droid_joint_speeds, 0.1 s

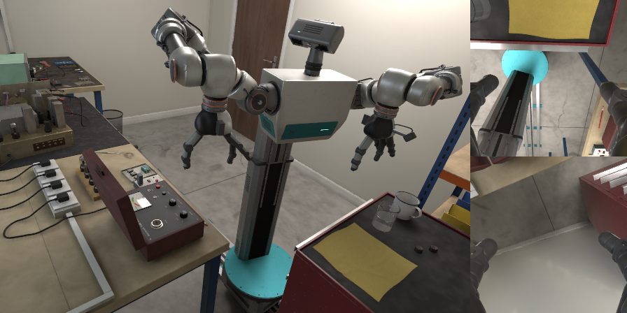R joints 8 127 -15 98 -54 81 88, 401 -537 1274, 0 0 -100, 0 100 0, 101, tips 0 -62 145, 23 103 129, 0 57 147, -23 103 129. L joints 116 4 -98 75 -63 92 -7, 489 -68 1269, 0 0 -100, 24 -97 0, 102, tips 0 62 146, 23 -102 130, 0 -58 147, -23 -102 130. Torso joints 801. Base. Camera 1052 -792 1682, -78 39 -48, 39 92 11

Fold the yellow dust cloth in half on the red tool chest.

[-0.01, 0.00, 0.01, 0.00, 0.00, 0.00, 0.00, 0.32, 0.000, 0.021, -0.003, 0.000, 0.000, 0.000, 0.000, -0.047, -0.004, 0.000, 0.000, 0.000, -0.02, 0.11, -0.10, 0.07, -0.01, -0.09, 0.58, 0.31, 0.000, -0.020, -0.009, 0.000, 0.000, 0.000, 0.000, 0.032, -0.010, 0.000, 0.000, 0.000, 0.000, 0.000, 0.000, 0.00]
